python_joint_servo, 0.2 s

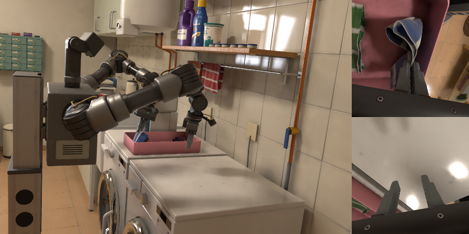R joints 118 11 -112 87 -60 31 22, 563 -45 981, 0 24 -97, -50 -84 -21, 40. L joints 130 37 -132 113 -71 38 -114, 425 319 954, -29 0 -96, -96 0 29, 4. Torso joints 637. Base. Camera -55 -1429 1375, 36 92 -18, 93 -35 8
right.servo_j([2.052, 0.197, -1.949, 1.517, -1.051, 0.533, 0.377])
right.gripper.move(0.040)
left.servo_j([2.261, 0.651, -2.299, 1.972, -1.247, 0.664, -1.994])
left.gripper.move(0.004)
torso.move(0.637)
base.move(0.000, 0.000, 0.000)

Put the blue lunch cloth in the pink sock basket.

right.servo_j([2.052, 0.197, -1.948, 1.518, -1.051, 0.533, 0.378])
left.servo_j([2.241, 0.672, -2.292, 2.006, -1.222, 0.602, -1.960])
left.gripper.move(0.000)
